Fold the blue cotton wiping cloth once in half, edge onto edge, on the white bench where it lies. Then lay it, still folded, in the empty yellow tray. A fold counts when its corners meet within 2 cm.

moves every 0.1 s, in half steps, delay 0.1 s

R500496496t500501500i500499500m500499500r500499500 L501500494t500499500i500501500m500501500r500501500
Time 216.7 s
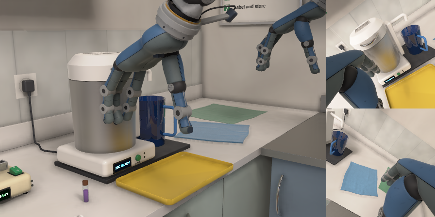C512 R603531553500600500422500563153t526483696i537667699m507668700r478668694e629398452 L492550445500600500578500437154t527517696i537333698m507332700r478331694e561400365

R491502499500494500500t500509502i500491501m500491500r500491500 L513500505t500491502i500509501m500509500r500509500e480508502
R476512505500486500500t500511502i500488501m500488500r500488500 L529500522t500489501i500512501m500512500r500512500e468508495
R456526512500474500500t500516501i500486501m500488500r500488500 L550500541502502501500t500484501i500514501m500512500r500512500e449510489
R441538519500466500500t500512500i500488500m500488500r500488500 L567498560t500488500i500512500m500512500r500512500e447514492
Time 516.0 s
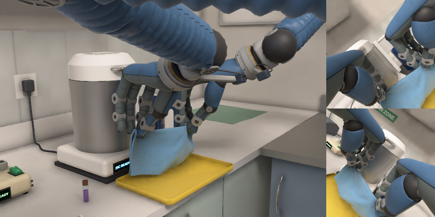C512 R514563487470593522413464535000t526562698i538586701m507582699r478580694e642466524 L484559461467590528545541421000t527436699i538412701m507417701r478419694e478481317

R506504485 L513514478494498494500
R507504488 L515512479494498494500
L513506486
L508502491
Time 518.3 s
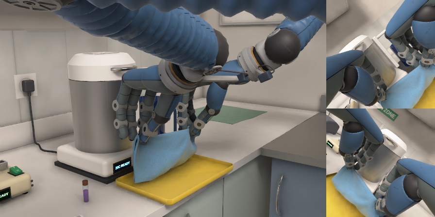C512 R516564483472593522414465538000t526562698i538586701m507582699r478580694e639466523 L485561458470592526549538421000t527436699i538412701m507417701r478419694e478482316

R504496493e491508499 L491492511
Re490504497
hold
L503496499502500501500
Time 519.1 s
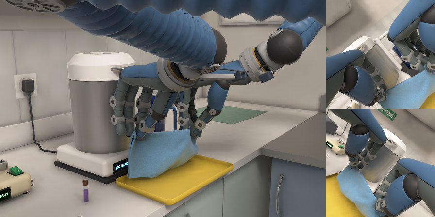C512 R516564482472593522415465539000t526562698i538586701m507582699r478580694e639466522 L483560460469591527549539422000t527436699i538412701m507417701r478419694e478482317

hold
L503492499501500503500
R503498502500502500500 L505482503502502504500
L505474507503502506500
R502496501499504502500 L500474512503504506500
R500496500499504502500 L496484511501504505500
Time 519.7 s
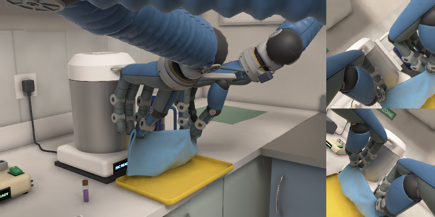C512 R516564483472593522415465540000t526562698i538586701m507582699r478580694e639466522 L483558461468590528548541423000t527436699i538412701m507417701r478419694e478482317

R498496499499504502500 L492500509
R499498497 L492514502499502502500
L496522495498502499500
R502498497501498498500 L503524488498502496500
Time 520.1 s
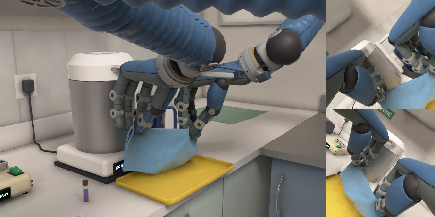C512 R516564483471593522416464542000t526562698i538586701m507582699r478580694e638466522 L482557462466590529546542422000t527436699i538412701m507417701r478419694e478481318

R502498497 L507520483496500495500
R504498498501496498500 L513516478494500494500
L518512478494500494500
R505498499 L520508474496500495500
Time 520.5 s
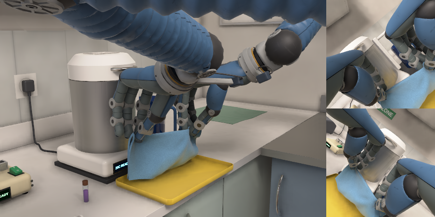C512 R516564482472593522415465540000t526562698i538586701m507582699r478580694e638466522 L483562460469591527546539420000t527436699i538412701m507417701r478419694e477482316

R505498499500498500500 L520506477498500496500
L517504480498500496500
R503498499
hold
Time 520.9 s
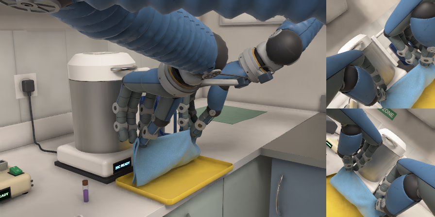C512 R516564482472593522415465540000t526562698i538586701m507582699r478580694e638466522 L485563456471592526547537420000t527436699i538412701m507417701r478419694e477482314

hold
hold
hold
hold
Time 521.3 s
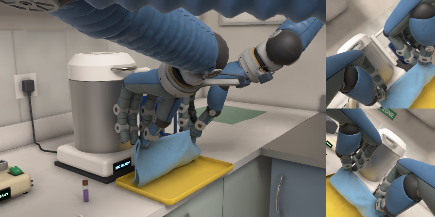C512 R516564482472593522415465539000t526562698i538586701m507582699r478580694e638466522 L486563456472593525547536420000t527436699i538412701m507417701r478419694e477482314

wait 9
R500498496 L503496495
R499498495 L503496488
R496496491 L502496485
R494496490 L501498482
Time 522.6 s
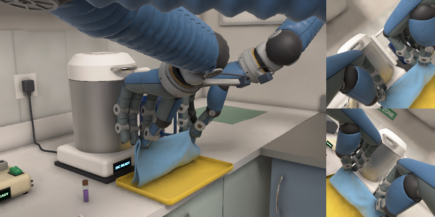C512 R516564482472593522415465539000t526562698i538586701m507582699r478580694e637466522 L486563455472593525547536420000t527436699i538412701m507417701r478419694e477482313

R494496490 L501498482
R496496491 L503498483
hold
R500496496 L503496495
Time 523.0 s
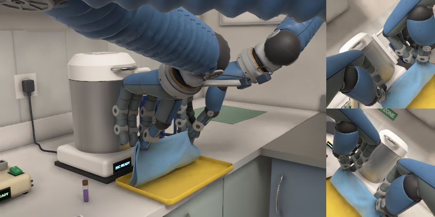C512 R514564480472593522415465539000t526562698i538586701m507582699r478580694e636466521 L486563452472593525547536420000t527436699i538412701m507417701r478419694e477482310

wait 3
R503498499
hold
hold
R503498499
hold
hold
R504498498 L506496494
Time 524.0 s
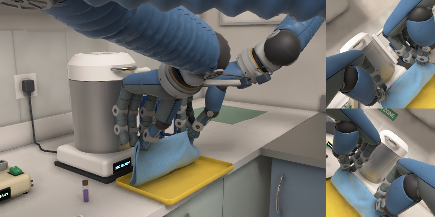C512 R514564480472593522415465539000t526562698i538586701m507582699r478580694e635466521 L486563452472593525547536420000t527436699i538412701m507417701r478419694e477482310

R506496494e500510504 L510496492
R510494492 L512496488
R510494492 L512496488
R508494493
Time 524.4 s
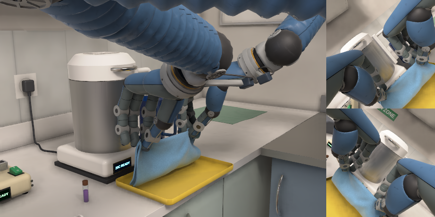C512 R515564479472593522415465539000t526562698i538586701m507582699r478580694e636466521 L487563450472593525547536420000t527436699i538412701m507417701r478419694e477482310

hold
hold
hold
L504496500
hold
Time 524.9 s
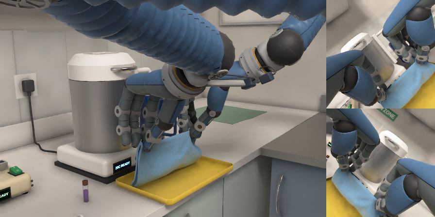C512 R516564479472593522415465539000t526562698i538586701m507582699r478580694e636466521 L487563450472593525547536420000t527436699i538412701m507417701r478419694e477482309

hold
R505494496 L504496498
R507492492 L503496495
R508490491
R508488491 L503496495
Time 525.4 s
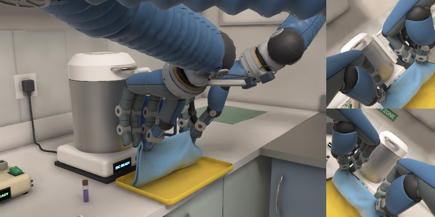C512 R516563478472593522415465539000t526562698i538586701m507582699r478580694e636466521 L488563450472593525547536420000t527436699i538412701m507417701r478419694e477482309

hold
R505494496 L504496498
hold
hold
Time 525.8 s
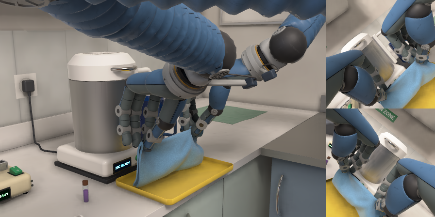C512 R516562477472593522415465539000t526562698i538586701m507582699r478580694e636465521 L488563449472593525547536420000t527436699i538412701m507417701r478419694e477482309

hold
hold
hold
hold
